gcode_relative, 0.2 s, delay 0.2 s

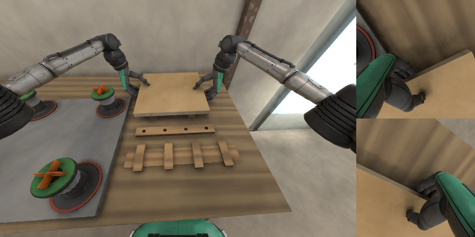R 683 -95 28, 7 78 -62, -5 -62 -78, 22, tips 16 26 123, 21 64 125, 5 62 126, -12 65 122, -28 78 109. L 711 162 27, 16 -77 -62, 12 -61 78, 22, tips 15 -24 124, 20 -62 125, 5 -60 126, -12 -63 122, -28 -75 109. Base. Head 0 32. Camera 218 0 369, 65 0 -76, 0 -100 0

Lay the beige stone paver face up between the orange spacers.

T1 G91 G1 X-1.0 Y0.0 Z2.0 A0.0 B0.0 C0.0 S7.3
T2 G91 G1 X-0.1 Y0.0 Z2.0 A0.0 B0.0 C0.0 S7.4
